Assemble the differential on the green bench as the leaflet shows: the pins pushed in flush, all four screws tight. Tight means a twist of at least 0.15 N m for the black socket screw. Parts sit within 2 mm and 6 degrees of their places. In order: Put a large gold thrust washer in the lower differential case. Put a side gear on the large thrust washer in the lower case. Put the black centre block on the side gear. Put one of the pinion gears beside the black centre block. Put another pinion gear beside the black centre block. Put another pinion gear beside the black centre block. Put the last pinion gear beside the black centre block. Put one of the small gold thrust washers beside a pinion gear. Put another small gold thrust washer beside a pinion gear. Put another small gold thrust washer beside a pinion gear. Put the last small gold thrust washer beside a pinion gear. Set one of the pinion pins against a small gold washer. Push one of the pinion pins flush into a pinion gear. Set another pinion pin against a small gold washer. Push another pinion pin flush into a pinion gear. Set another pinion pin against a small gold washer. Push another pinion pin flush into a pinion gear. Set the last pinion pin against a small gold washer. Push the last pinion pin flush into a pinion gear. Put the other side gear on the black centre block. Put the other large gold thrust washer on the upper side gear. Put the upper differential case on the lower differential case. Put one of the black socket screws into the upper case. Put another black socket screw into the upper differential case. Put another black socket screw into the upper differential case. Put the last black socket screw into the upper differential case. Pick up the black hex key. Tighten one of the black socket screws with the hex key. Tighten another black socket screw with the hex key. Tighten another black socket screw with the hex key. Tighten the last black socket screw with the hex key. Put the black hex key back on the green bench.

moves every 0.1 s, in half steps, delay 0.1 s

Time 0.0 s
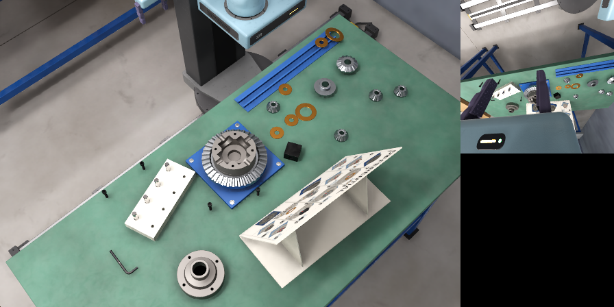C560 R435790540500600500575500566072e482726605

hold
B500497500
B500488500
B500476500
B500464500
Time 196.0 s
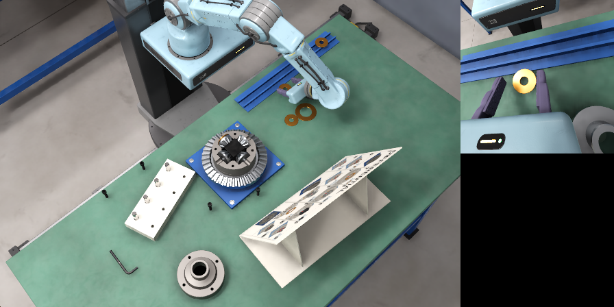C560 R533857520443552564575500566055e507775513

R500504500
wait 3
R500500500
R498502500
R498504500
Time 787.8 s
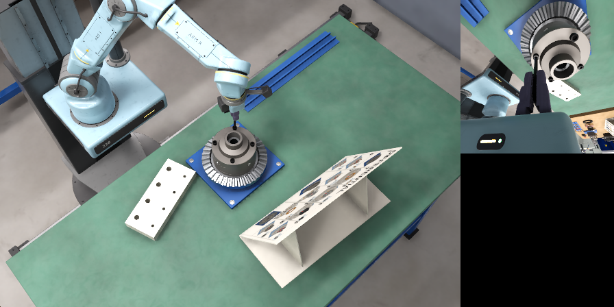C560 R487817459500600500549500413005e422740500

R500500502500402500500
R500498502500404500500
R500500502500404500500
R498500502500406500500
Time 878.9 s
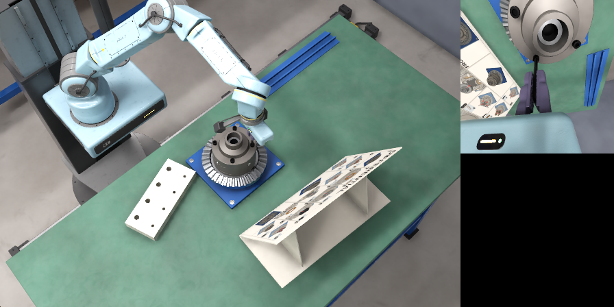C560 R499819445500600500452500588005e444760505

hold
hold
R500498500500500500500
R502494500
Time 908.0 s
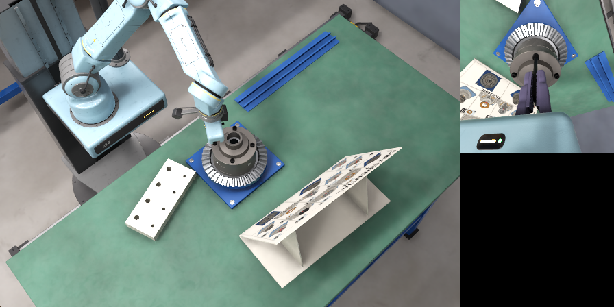C560 R472818447500600499482501598005e432748516

R502498500500496502500
R500500500500484502500
R498502500500470500500
R496500500500448498500
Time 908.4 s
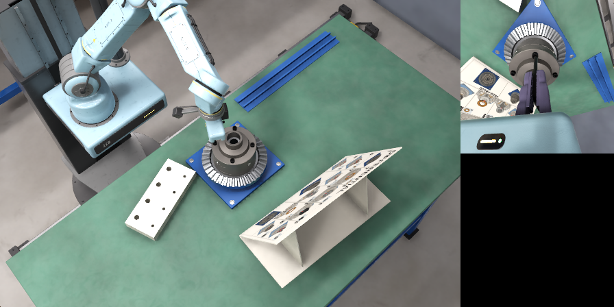C560 R472817447500600500473500596005e431747515

R498500500500430500500
R498500498500416500500
R500500496500408500500
R498500498500404500500
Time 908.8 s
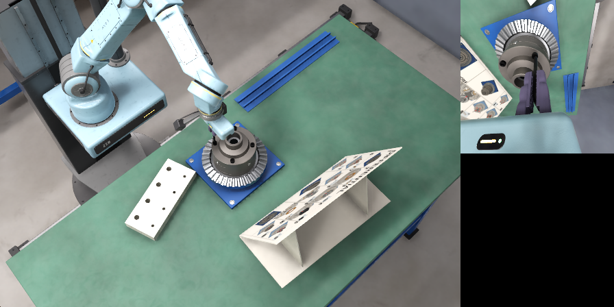C560 R472817447500600500425500567005e428744512

R498500500500404500500
R498500498500404498500
R500500498500404498500
R502498498500404500500
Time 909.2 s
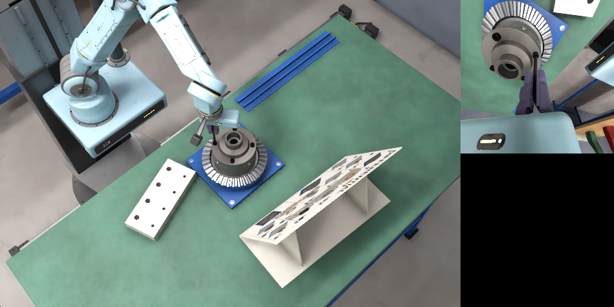C560 R471817446500600500400500499005e423740508

R502498496500404500500
R502500496500402500500
R500500498500404500500
R502500500500404500500
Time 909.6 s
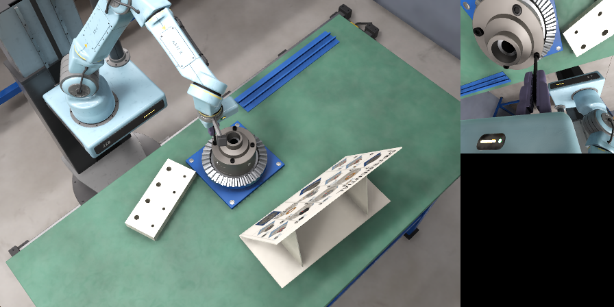C560 R472817446500600500421500439005e421739504

R502498498500402500500
R502498498500404500500
R502500500500402500500
R502500500500404500500
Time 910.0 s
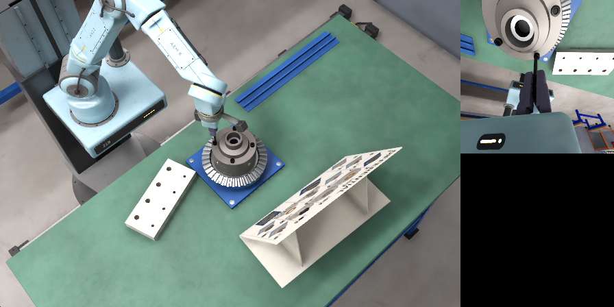C560 R472816446501600500493500400005e417736499

R502500500500406502500
R502500500500402502500
R502500500500402500500
R502500500500404500500
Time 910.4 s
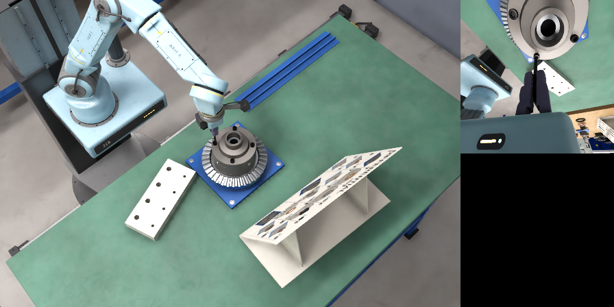C560 R473816446500600500562500422005e414736495

R502500502500404500500
R502500502500402500500
R500500500500402500500
R500500500500404500500
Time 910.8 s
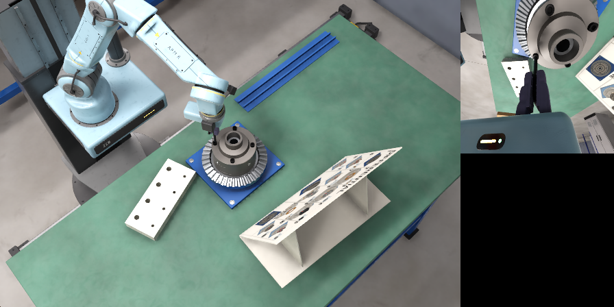C560 R473817446500600500599500485005e412735491

R500500502500406500500
R500500504500412500500
R500500502500422500500
R500500502500440500500
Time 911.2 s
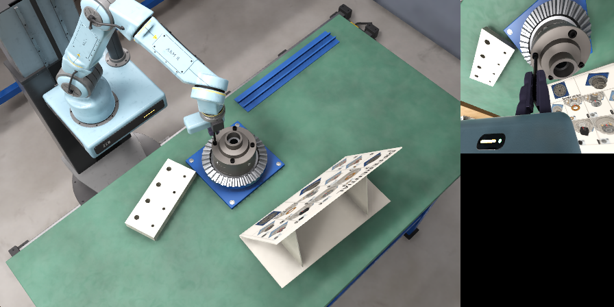C560 R473817446500600500589500545005e410734488

R500500500500460500500
R500502502498480500500
hold
R500500502
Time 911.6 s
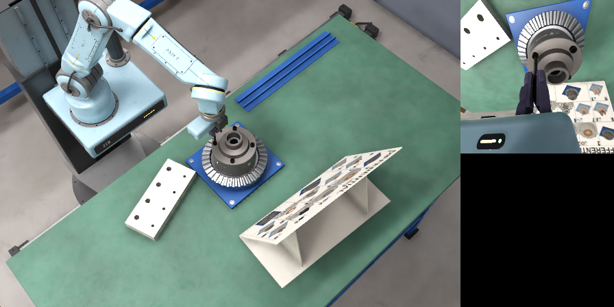C560 R473817447500600500570500572005e409734487

hold
hold
R498500500
R496500498
hold
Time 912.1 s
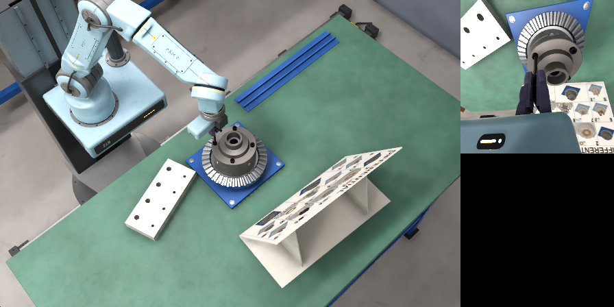C560 R472817446500600499570500572005e409734487

R498502500
R500504502
R500504500
R500504500
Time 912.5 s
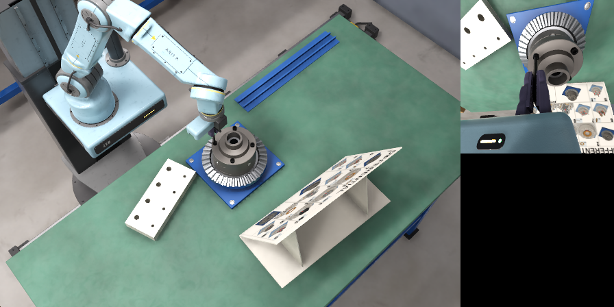C560 R472817446500600499570501572005e409734487

R500504500
R500500500
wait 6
R502498500
R502496500
hold
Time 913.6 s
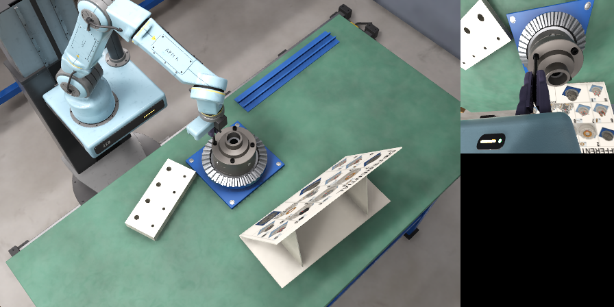C560 R472817446500600499570500572005e409734487

R500500500
R500502500
R500504500
R500504500
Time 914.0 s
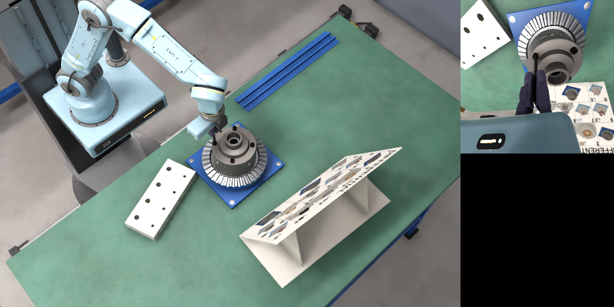C560 R473817446500600499570500572005e409734487

hold
R500504500
R498504498502500500500
R498504500
R498504500
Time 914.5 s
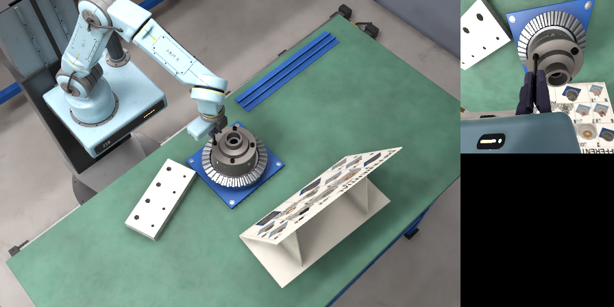C560 R472818446500600500570500572005e409734487

R500504502
R500504502
R500504502
R500500500
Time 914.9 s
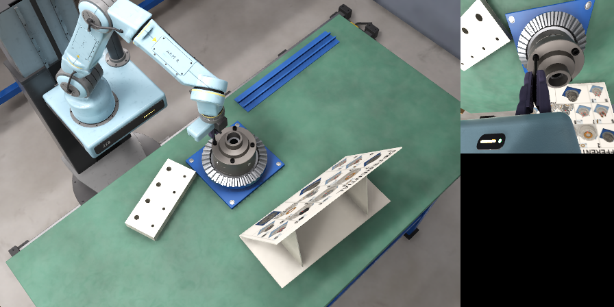C560 R472819446500600500570500572005e410734487

hold
hold
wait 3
R500500502500510500500
R500502502500534500500
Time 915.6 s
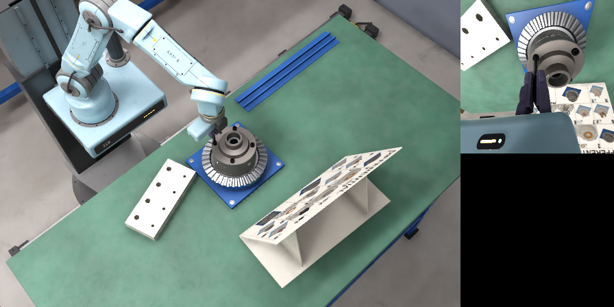C560 R472819446500600500570500572005e410735487

R500504500500556500500
R500504500502564500500
R500504500502566500500
R500504500502566502500
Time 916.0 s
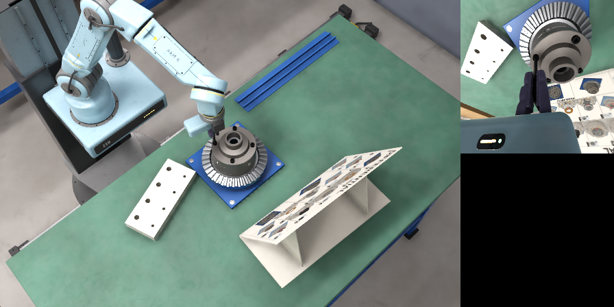C560 R472819446500600500593500536005e411735489

R500504500502568502500
R500504500502568500500
R500504500500566500500
R500504500502566500500
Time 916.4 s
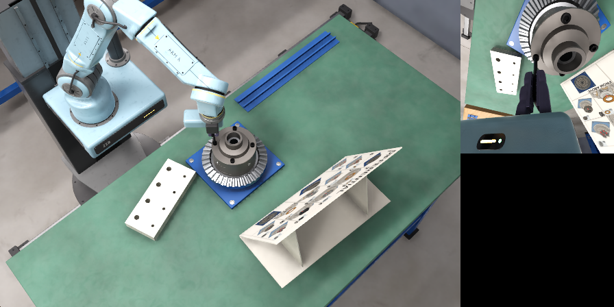C560 R472819446500600500599500486005e413735491

R500504500502568500500
R500504500502568500500
R500504500500566500500
R500504500500568500500
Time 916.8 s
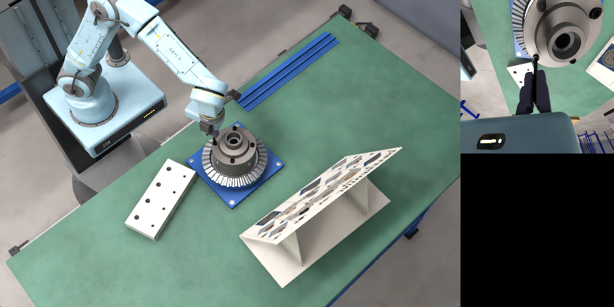C560 R472819446500600500580500439005e415736493

R498504500500568498500
R498504500502568498500
R500504500502568500500
R500504502500568500500
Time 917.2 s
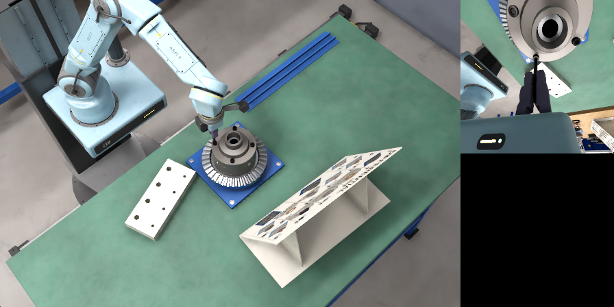C560 R472819445500600500540500408005e416736496

R500504500500566500500
R498504502500566498500
R500504500500566500500
R500504502500568500500
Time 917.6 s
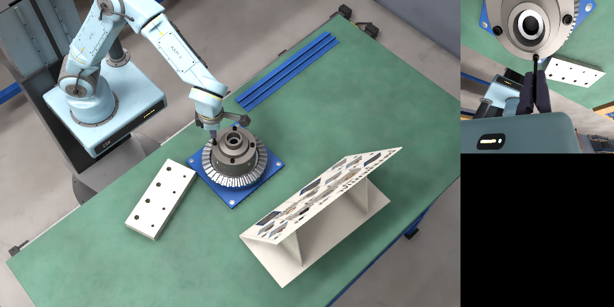C560 R472819445500600500490500401005e418737499

R500504502500568500500
R498504502500568498500
R498504502500566498500
R500504502500566500500
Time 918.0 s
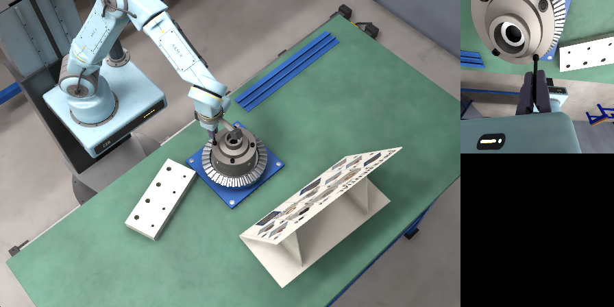C560 R471819446500600500442500419005e420738502

R500504502500568500500
R500504500502568500500
R500504502500568500500
R500502502500568500500
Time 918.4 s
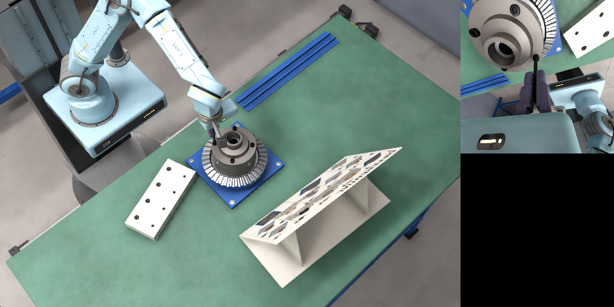C560 R471819446500600500413501451005e421739504

R500504502500568500500
R500504502500566500500
R500504502500566502500
R500504502500566502500
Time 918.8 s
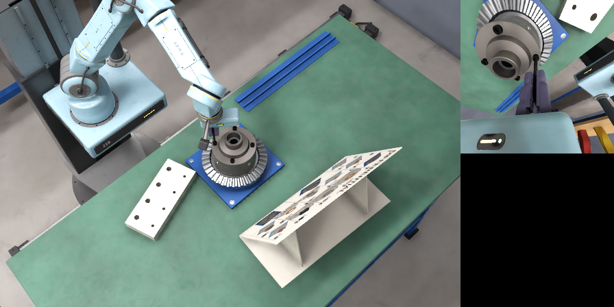C560 R471819446501600500400501501005e424741507

R500504502500566500500
R500502502500566500500
R500504502500566502500
R500504500500568502500
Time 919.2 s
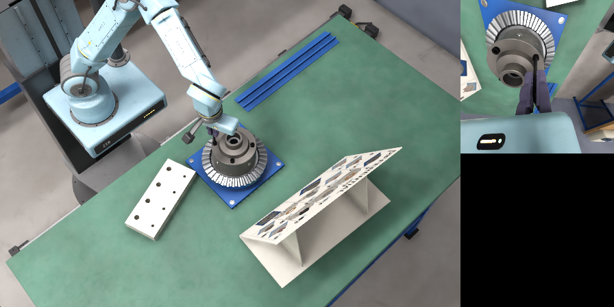C560 R471819446501600500413501549005e427743510

R502504500500568502500
R502504500500566502500
R500504500500566500500
R500504500500558500500
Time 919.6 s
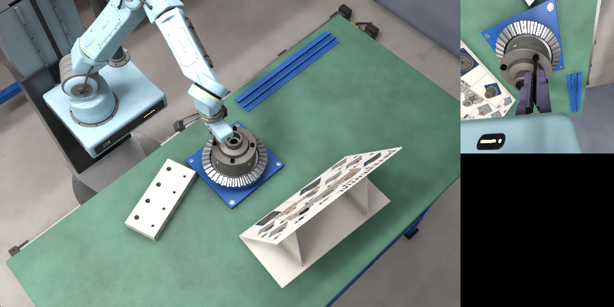C560 R472819447500600500454500589005e430746513

R500502500500544502500
R500502500500526502500
hold
R500502500500502502500
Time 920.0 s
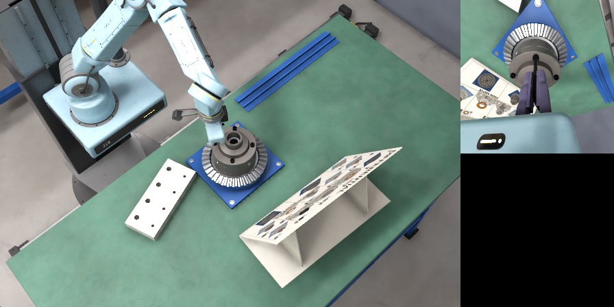C560 R472819447500600500480500598005e431747515

hold
hold
R500496500
R500494502
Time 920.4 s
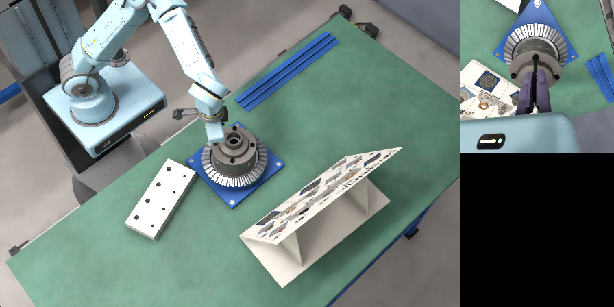C560 R472819447500600500481500598005e432747515

R500490502
R500490502
R500494500
R500498500500498500500
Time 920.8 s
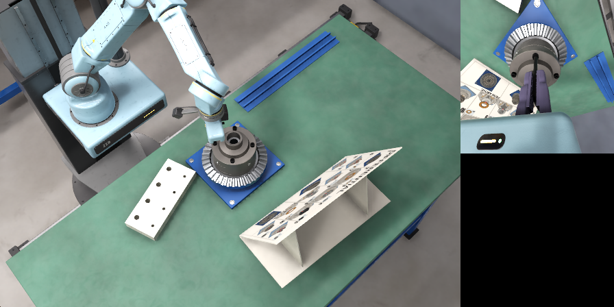C560 R472817447500600500481500598005e431747515

R500500500500486500500
R498498500500470500500
R496500498500448498500
R496500500500430498500
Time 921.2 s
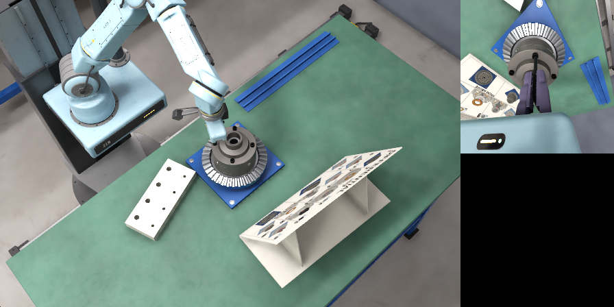C560 R472817447500600500465500594005e429745514

R498500500500416500500
R498500500500408500500
R498500498500404500500
R498498498500404500500
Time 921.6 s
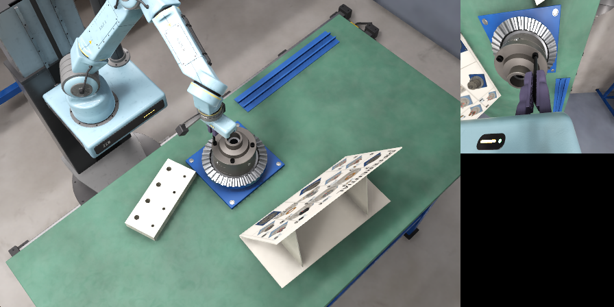C560 R471817447500600500415500552005e425742510

R500498498500404500500
R500500498500402500500
R500500498500404498500
R500500498500402498500
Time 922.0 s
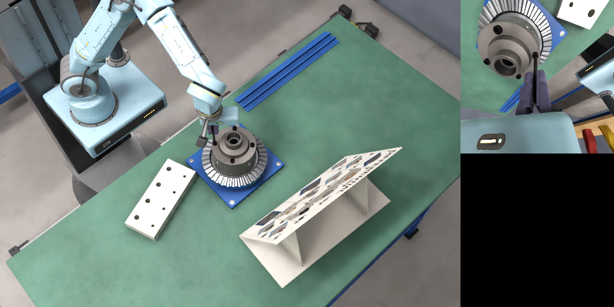C560 R471817446500600500402500481005e421739505

R500500498500404500500
R502502498500402502500
R500500496500404500500
R502500496502404500500
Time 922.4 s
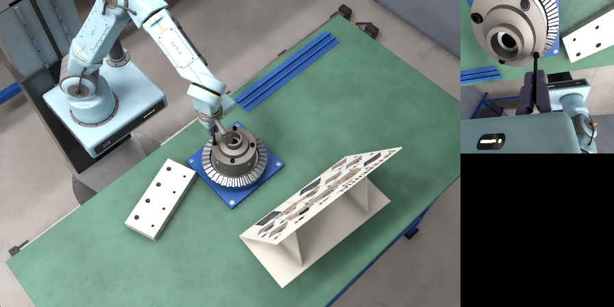C560 R471817446500600500434500425005e419738502

R502500498500402500500
R504502498500402500500
R502500500500404500500
R502500500500404500500
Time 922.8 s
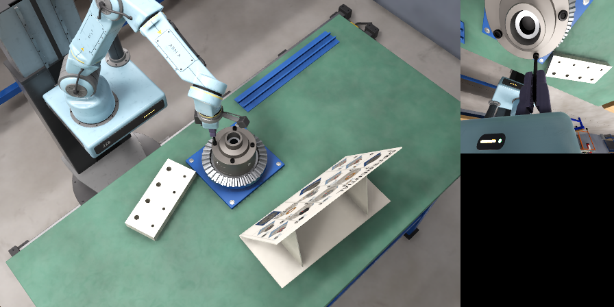C560 R472817445500600500511500401005e416736496

R500498500500404500500
R500500500500404500500
R502500500500402500500
R504500502500402502500
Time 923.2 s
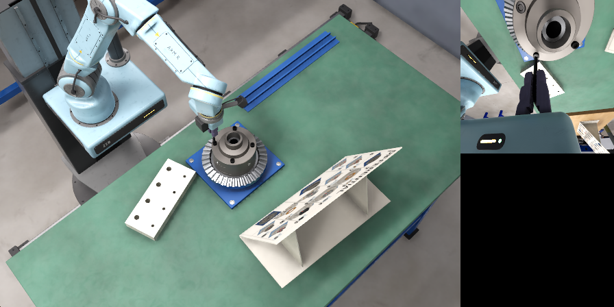C560 R472817445500600500575500434005e413735492

R504500502500404502500
R502500502500404500500
R498498502500404498500
R500498502500404500500
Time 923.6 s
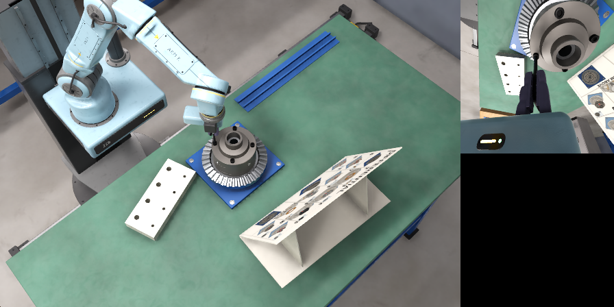C560 R472817446500600500600500503005e411735489

R500500502500410500500
R500502502500422500500
R498500502500442500500
R498500500500460500500
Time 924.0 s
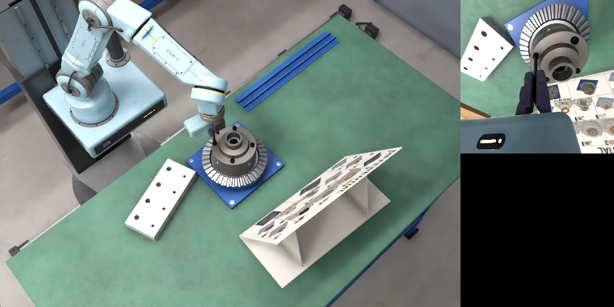C560 R472817446500600500582500557005e409734487

R500500500500480500500
hold
hold
hold
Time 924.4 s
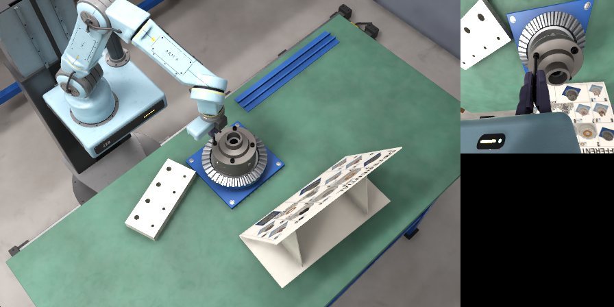C560 R472817446500600500570500572005e409734486

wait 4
R498502500
R500504500
R500504500
R500504500
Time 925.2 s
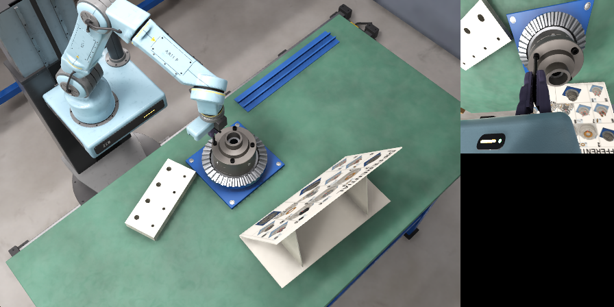C560 R472818446500600500570500572005e409734486

hold
R498504500
R500500500
hold
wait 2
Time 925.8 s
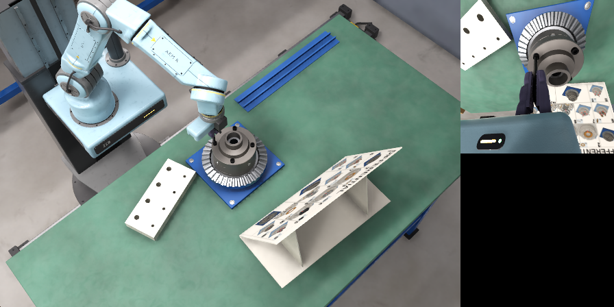C560 R472818446500600500570500572005e409734486

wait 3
R500498500
R500496500
hold
hold
R502502500
R500504500
